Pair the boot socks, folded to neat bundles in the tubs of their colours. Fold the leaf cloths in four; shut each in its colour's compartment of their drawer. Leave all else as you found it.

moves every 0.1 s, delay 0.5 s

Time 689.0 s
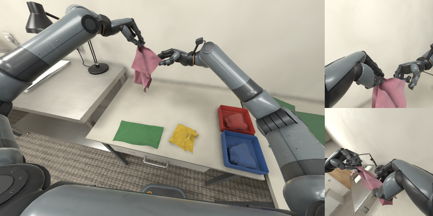C550 R497563379408526471469500595023t517527624i525566625m506566625r487541567e589570291 L475544385560579512462541417000t515463624i524451625m506451624r486457556e389546288 E506550

Rt500504500i500495500m500495500
R500499500500500500500t500504500i500495500
Rt500504500i500495500m500495500
Rt500504500i500495500m500495500
Rt500504500i499495500m500495500
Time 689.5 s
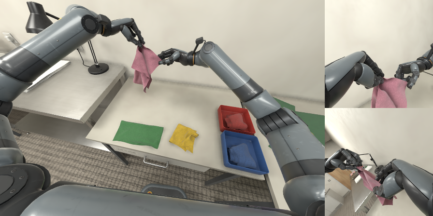C550 R497563378408526471469500595011t517533623i525561625m506560624r487541567e589570291 L475544385560579512462541417000t515463624i524451625m506451624r486457556e389546288 E506550

Rt500504500i499494500m500495500
Rt500505500i499494499m500495500
Rt500506500
Rt501506498m500497498
Rt502514495i499491497m500493496r500500498
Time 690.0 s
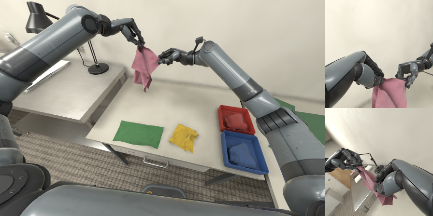C550 R497563379408527470469499595000t517538624i524554625m506553625r487541567e589570291 L475544385560579512462541417000t515463624i524451625m506451624r486457556e389546288 E506550

Rt503521492i499488495m500489494r500500497
Rt503524491i499487495m500489494
Rr500500497
Rr500500497
Rr500500497
